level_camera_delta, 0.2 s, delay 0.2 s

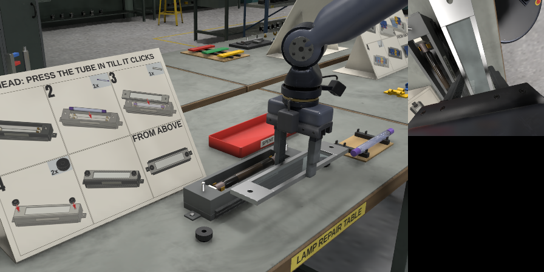R 170 377 797, 0 100 0, 71 0 -70, 59. Base. Camera 1316, 0 37 93, 100 0 0

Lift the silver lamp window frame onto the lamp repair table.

R500545500500500500493 B500500500
